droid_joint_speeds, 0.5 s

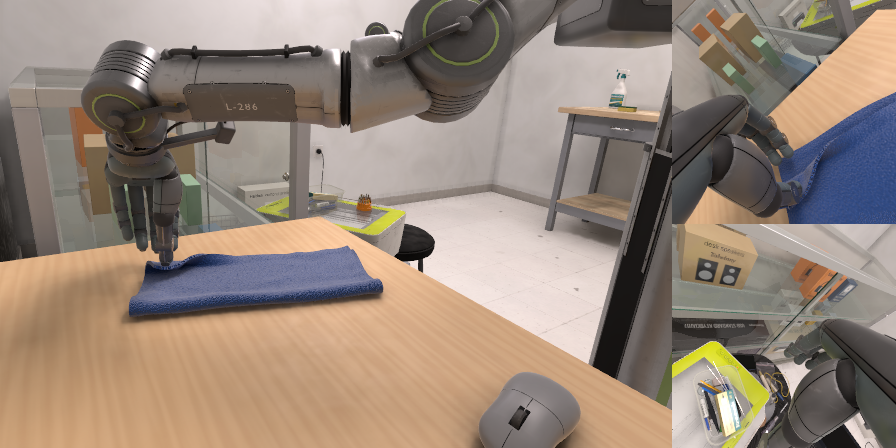R joints 24 42 92 39 -77 8, 688 -495 478, 0 0 -100, 100 0 0, 114, tips 18 -13 147, 25 124 148, 5 125 149, -15 125 145, -33 123 122. L joints 38 32 45 64 -76 -75, 723 432 333, 0 0 -100, -52 85 0, 30, tips 18 -32 148, 25 -79 149, 5 -79 149, -15 -80 145, -33 -82 130. Torso joints 806. Camera 371 958 577, 19 -93 -32, -98 -22 5

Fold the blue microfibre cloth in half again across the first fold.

[0.00, 0.00, 0.00, 0.00, 0.00, 0.00, 0.00, 0.000, 0.000, 0.000, 0.000, 0.000, 0.000, 0.000, 0.000, 0.000, 0.000, 0.000, 0.000, 0.000, 0.000, 0.000, -0.01, 0.04, 0.17, 0.00, -0.09, 0.14, 0.74, 0.000, 0.000, 0.000, 0.000, 0.000, 0.000, 0.000, 0.000, 0.000, 0.000, 0.000, 0.000, 0.000, 0.000, 0.000, 0.000]
